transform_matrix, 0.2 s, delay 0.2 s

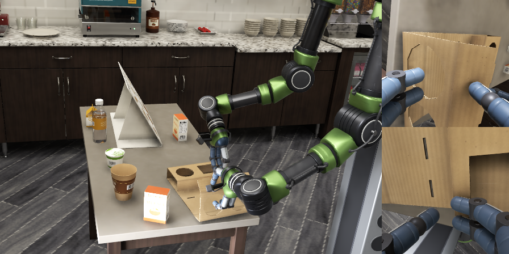R 408 -97 67, -11 33 -94, 30 -89 -34, 12, tips 0 -15 146, 12 14 146, -12 14 146. L 456 127 109, 23 -67 -70, 23 -67 71, 48, tips 0 34 146, 12 -31 146, -12 -31 146. Base. Camera 670 1296 811, -9 -92 -38, -100 8 6
right matrix: 0.949 0.297 -0.105 0.408 0.315 -0.891 0.328 -0.097 0.004 -0.344 -0.939 0.067; gripper: 0.012; thumb: 0.000 -0.015 0.146; index: 0.012 0.014 0.146; middle: -0.012 0.014 0.146
left matrix: 0.945 0.232 0.232 0.456 0.328 -0.665 -0.671 0.127 -0.001 0.710 -0.705 0.109; gripper: 0.048; thumb: 0.000 0.034 0.146; index: 0.012 -0.031 0.146; middle: -0.012 -0.031 0.146
base: 0.000 0.000 0.000

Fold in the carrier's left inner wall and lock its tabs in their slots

right matrix: 0.950 0.294 -0.108 0.407 0.314 -0.892 0.325 -0.099 -0.001 -0.342 -0.940 0.054; gripper: 0.047; thumb: 0.000 -0.016 0.146; index: 0.012 0.047 0.151; middle: -0.012 0.050 0.151
left matrix: 0.945 0.220 0.241 0.473 0.326 -0.624 -0.710 0.079 -0.006 0.750 -0.662 0.083; gripper: 0.052; thumb: 0.000 0.036 0.146; index: 0.012 -0.031 0.147; middle: -0.012 -0.032 0.147
